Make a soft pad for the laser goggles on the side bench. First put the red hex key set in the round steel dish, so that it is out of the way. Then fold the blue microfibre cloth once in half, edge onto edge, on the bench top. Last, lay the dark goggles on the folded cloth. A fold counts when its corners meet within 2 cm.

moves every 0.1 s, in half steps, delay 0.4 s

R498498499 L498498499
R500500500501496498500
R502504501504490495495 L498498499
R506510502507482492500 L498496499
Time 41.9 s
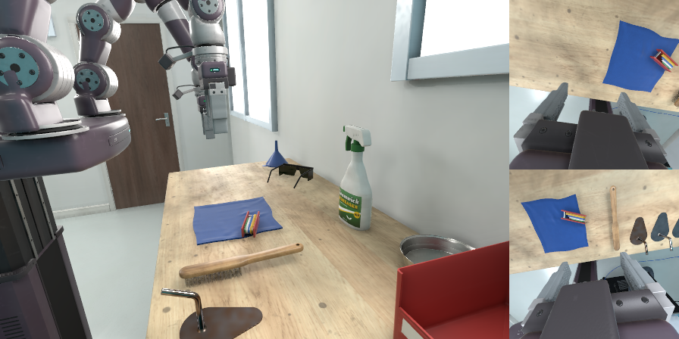C516 R479519399499600500526500403094e432414385 L461536483501600500525500403094e421421475

R510514502511474489497
R512518503513470488500 L496494499
R511518504513468488497 L496494499
R511520504514466486500 L498494499
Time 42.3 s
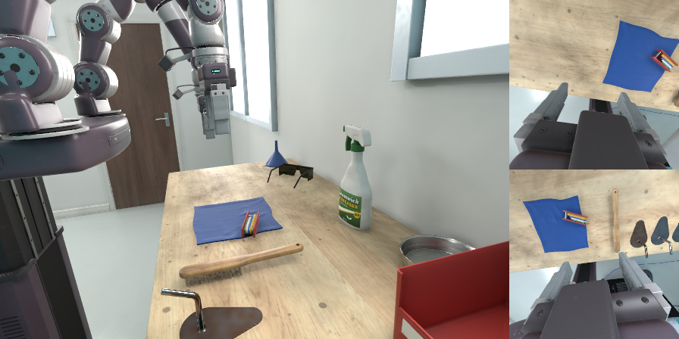C516 R480521399502600502533502405089e432414385 L461535483501600500525500403094e421421475

R512518503514466486497 L497494501
R512518503514466486500 L497494501
R511518504514464486496 L498492499
R511518504514464486500 L498492499
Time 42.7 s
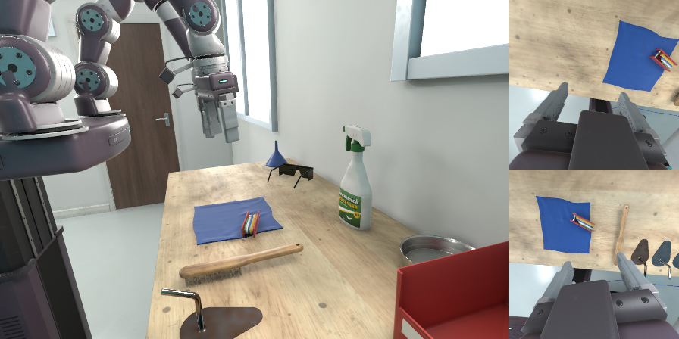C516 R483525400509599514554507416083e434415383 L461535483501600500525500403094e420421475

R511518504514466486497 L498492499
R510518506514466486500 L498494499
R509518506514466486497 L498494499
R509516504515466484500 L497494501
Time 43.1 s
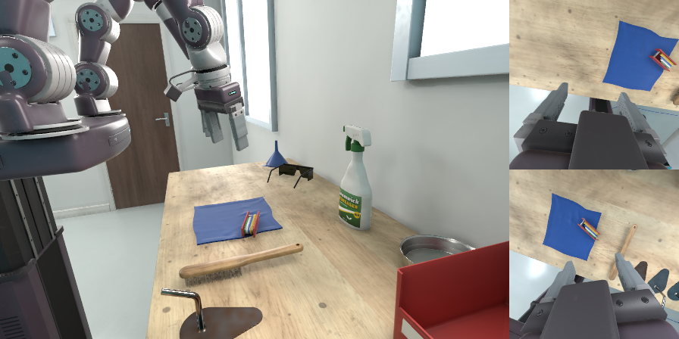C516 R486529402512596527574509433076e438418381 L461533483501600500525500403094e419420475

R509516506515464484496 L497494501
R508520507514464486500 L498494499
R509524510514466486500 L498494499
R510538519513470488500
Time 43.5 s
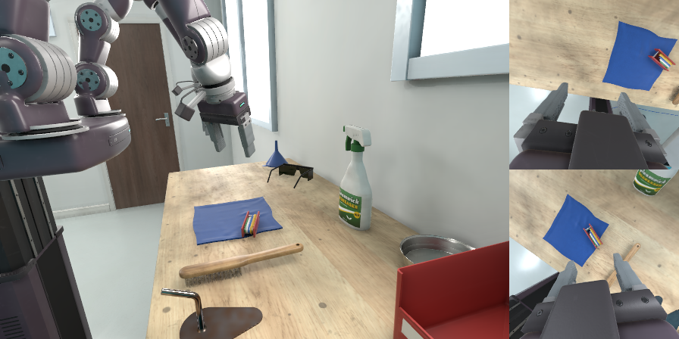C516 R488533403513591540588508454070e442424378 L461532483501600500525500403094e419420475

R510554530513474490500 L497496501
R505556535507482492500
R503546531504490495503
R498528521501498498500
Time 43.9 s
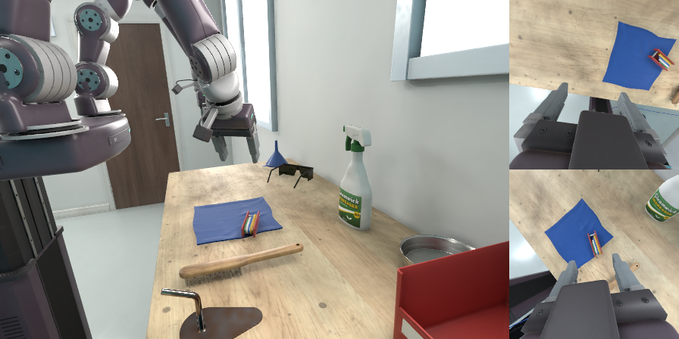C516 R491539405510585552597503477066e448432376 L461532483501600500525500403094e418419475

R496510509500500500495 L496496499
hold
L498498499
hold
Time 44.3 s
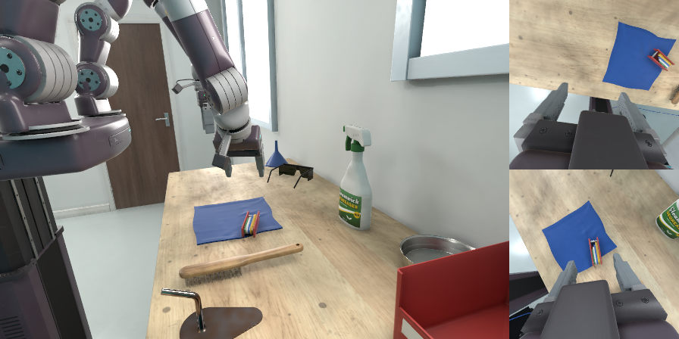C516 R492549411507582556599500486069e455441378 L461531483501600500525500403094e418419475

hold
hold
hold
hold
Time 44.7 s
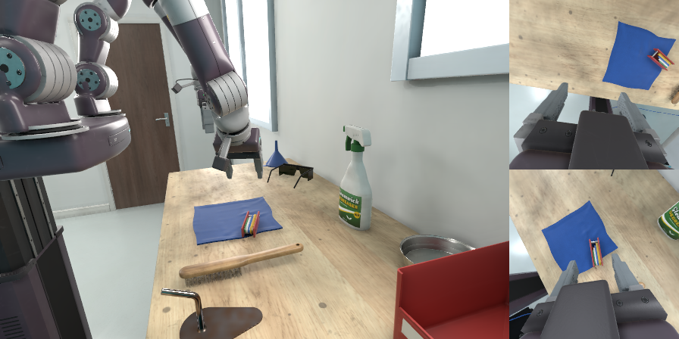C516 R492549411507582556599500486064e455441378 L461531483501600500525500403094e418419475

hold
L496498500
R496498500
L496498500
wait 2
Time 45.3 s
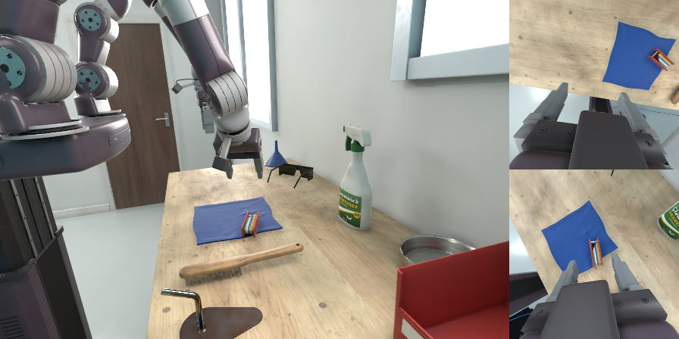C516 R492549412507582556599500486064e455441378 L461531483501600500525500403094e418419475

L498498499
R498502499 L498502499
R498512499e504512500 L498514499e500516500
R498528499e502528501 L498528499e500532500
R498542499e502542501 L497542501e502542501
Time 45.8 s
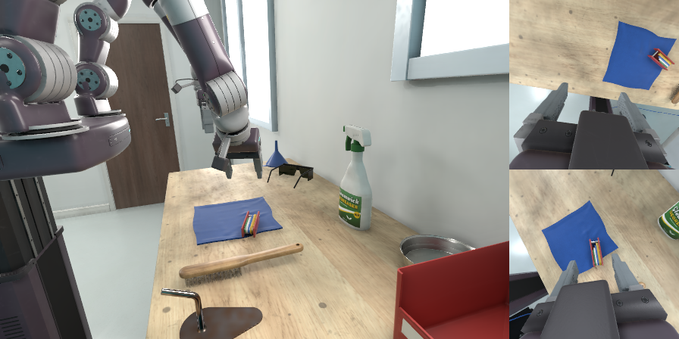C516 R492549412507582556599500486064e454441378 L461531483501600500525500403094e418419475

R498548499e504548500 L497548501e506546500
R497550501e504548500 L498550499e506546500
R497544501e500544500 L498544499e502544501
R498540499e498540499 L498540499e498542499
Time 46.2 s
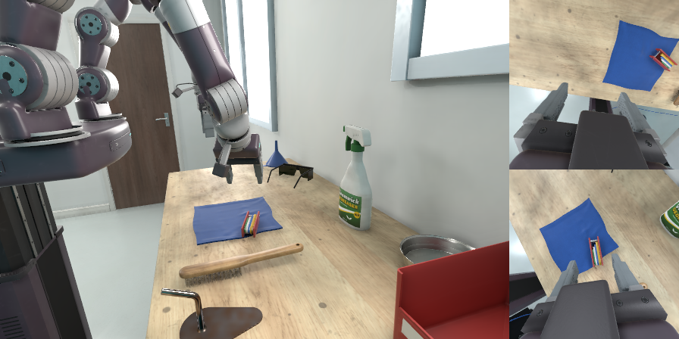C516 R492555411507582556599500486064e455446378 L461537483501600500525500403094e418424475

R496540499e500542500 L496540500e500542500
R496540500e500542500 L496540500e500542500
R497540501e500542500 L497540501e500542500
R500540500e500542500 L500540500e500542500
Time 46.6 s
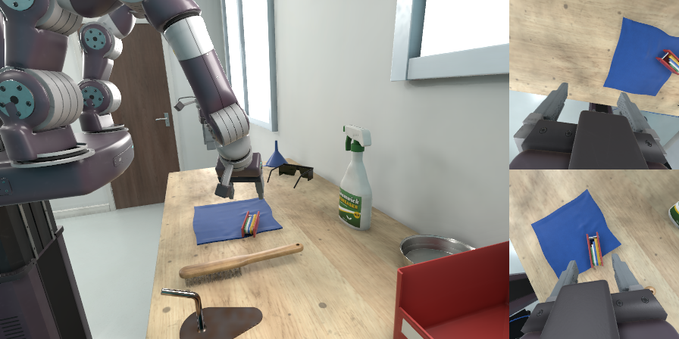C516 R492565411507582556599500486064e456456378 L461547483501600500525500403094e419434475

R500540500e500542500 L498540499e500542500
R498534499e497536501 L498534499e496540499
R496524500e494528500 L498524499e492532499
hold
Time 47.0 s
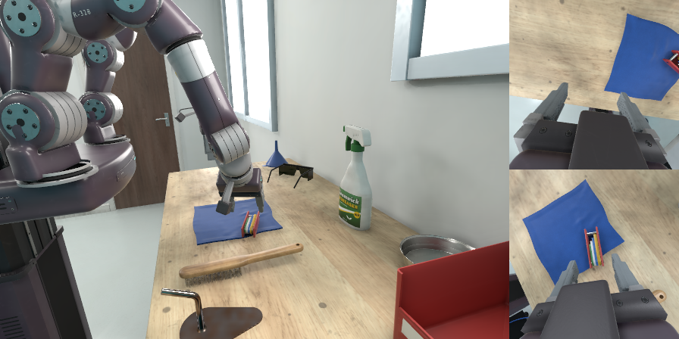C516 R492573412507582556599500486064e456465378 L461556483501600500525500403094e419443475

hold
R500498500
hold
hold
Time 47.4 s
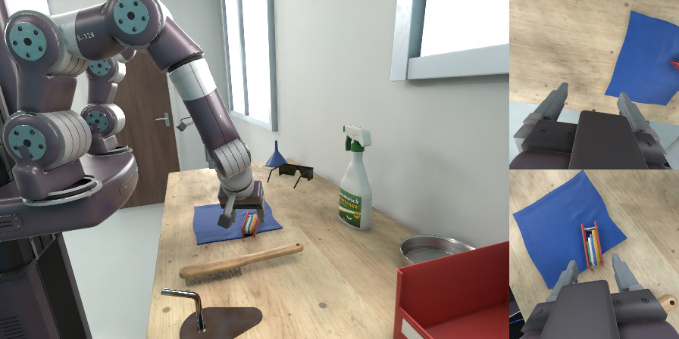C516 R492579412507582556599500486064e455471378 L461561483501600500525500403094e417449475

R500504515501502498503
R501512530499502497491
R502526538498502499500
R502538533500502500486
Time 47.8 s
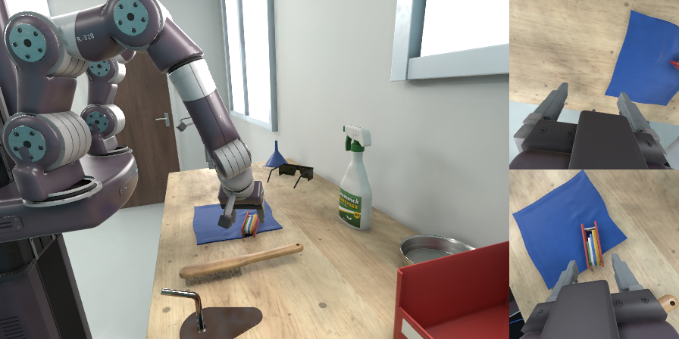C516 R492579412507582556599501486064e455471378 L461561483501600500525500403094e418449475

R501542520
R499536508
R498520499
hold
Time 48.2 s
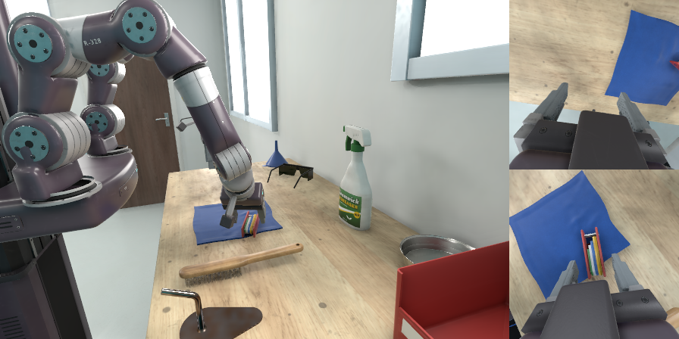C516 R493584418509583556599500485064e457475382 L461561483501600500525500403094e418449475

hold
R497498501500500500460
R497498501500500500460
R498498499500500500490
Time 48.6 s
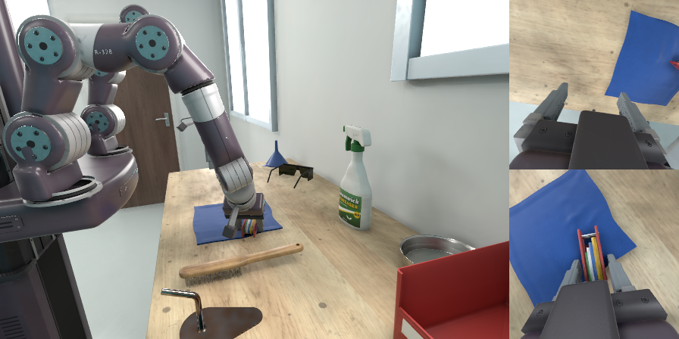C516 R493589419509582556599500485050e459479383 L461561483501600500525500403094e418449475

R498498499500500500490
R498498499500500500490
hold
hold
R500478500
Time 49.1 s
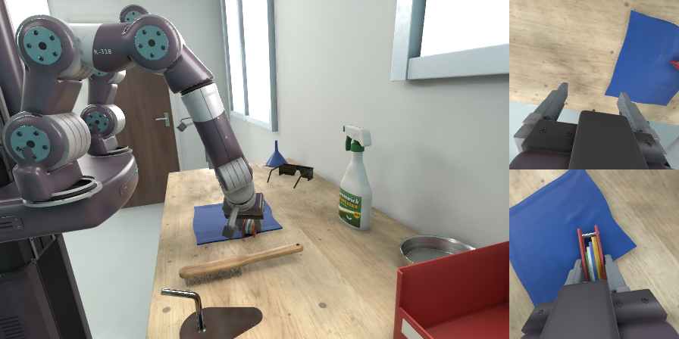C516 R493589419509583556599500485040e459479383 L461561483501600500525500403094e418449475

R505454498
R516426493501504498500
R528410485500510500500
R552416473500520500500
R573438465500530500500
R584466458500536500500
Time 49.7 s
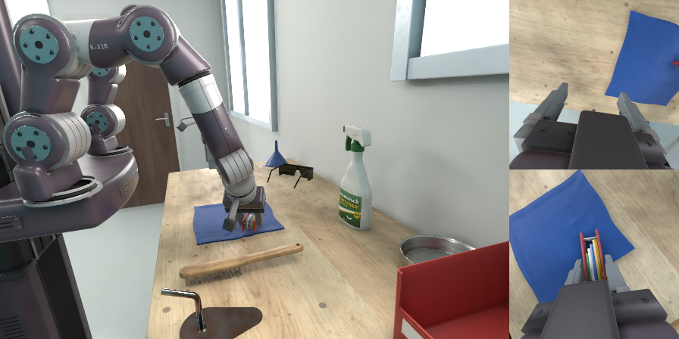C516 R495581418510583556599499483040e456473382 L461561483501600500525500403094e418449475

R586486457501538498500
R587496455501540498500
R585496455501542498500
R583496454501540498500
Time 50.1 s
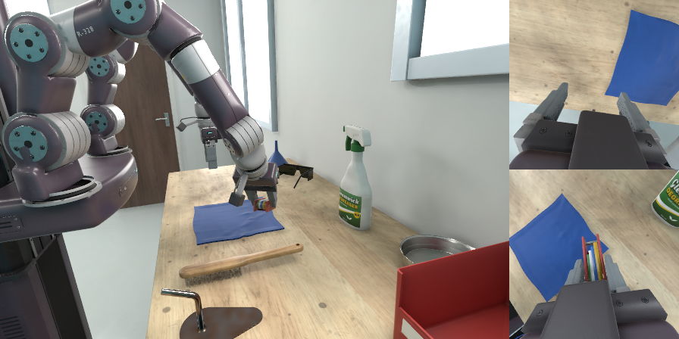C516 R508568412519583552594500465040e454466379 L461561483501600500525500403094e418449475

R583496456499540497500
R583496454499540497500
R583496454501542498500
R583496454501540498500 L497498501
